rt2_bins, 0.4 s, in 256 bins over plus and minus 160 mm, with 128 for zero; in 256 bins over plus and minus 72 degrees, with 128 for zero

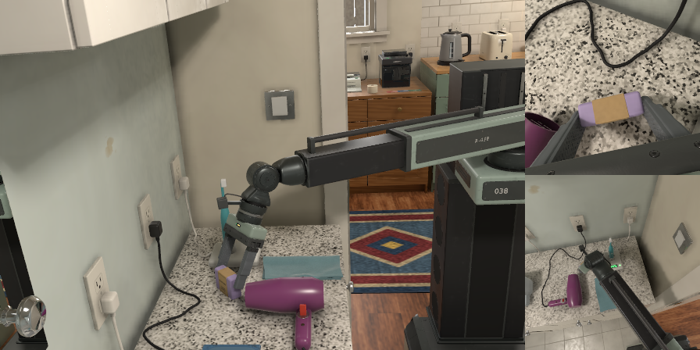R 452 -787 43, 30 -36 -89, -77 -64 0, 77. Camera 1523 -555 714, -93 -11 -36, -9 99 -8

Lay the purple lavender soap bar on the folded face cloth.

0 102 152 149 118 112 134 99
